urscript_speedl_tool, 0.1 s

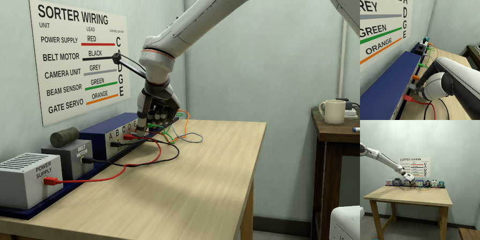R -124 245 1020, -37 92 11, 31 1 95, 0, tips 18 56 178, 23 76 179, 9 62 99, -14 58 88, -30 56 80. Base. Camera 303, -1 20 98, 100 3 0

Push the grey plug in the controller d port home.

speedl(in_tool([-0.016, 0.000, -0.007, 0.00, 0.03, -0.04]), a=5)
rq_move(255)
set_thumb([-0.003, -0.042, 0.000])
set_index([-0.005, 0.048, 0.006])
set_middle([0.000, 0.000, 0.019])
set_ring([0.000, 0.000, 0.015])
set_little([-0.001, -0.003, 0.017])
set_base([0.000, 0.000, 0.00])
